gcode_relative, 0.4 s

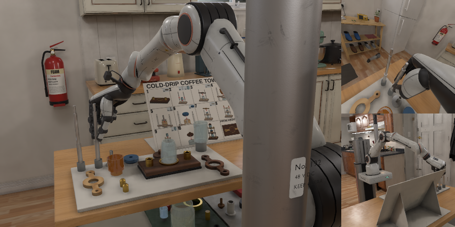R 809 224 135, -11 29 -95, 88 47 4, 0, tips 22 49 176, 24 78 178, 9 61 100, -14 57 90, -30 56 81. Camera -254 313 466, 92 -31 -25, -33 -94 -4

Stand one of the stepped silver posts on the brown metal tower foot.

G91 G1 X0.2 Y0.6 Z12.1
M100 (thumb) 0.2 1.1 -0.1
M100 (index) 0.3 -1.3 -0.3
M100 (middle) 0.0 0.1 -5.8
M100 (ring) -0.3 0.9 -5.4
M100 (little) -0.4 1.4 -4.4
